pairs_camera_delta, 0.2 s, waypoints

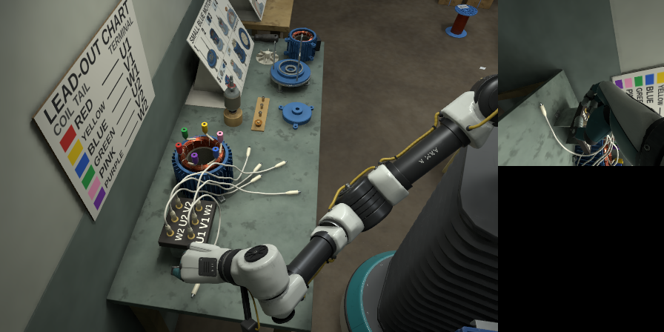R -108 220 824, -15 16 98, -99 -3 -15, 13, tips 18 27 106, 17 67 108, 7 44 74, -10 40 66, -22 39 60. Base. Camera 911, 0 -64 -77

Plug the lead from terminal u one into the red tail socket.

position x=-8 y=+18 z=+20 rotation rx=-8.5 ry=+4.5 rz=+2.1 grip=-1 thumb thumb_x=+0 thumb_y=+0 thumb_z=+0 index index_x=+0 index_y=+0 index_z=+0 middle middle_x=+0 middle_y=+0 middle_z=-1 ring ring_x=+0 ring_y=+0 ring_z=+0 little little_x=+1 little_y=+0 little_z=+0 | base forward=+0 left=+0 turn_left=+0.0
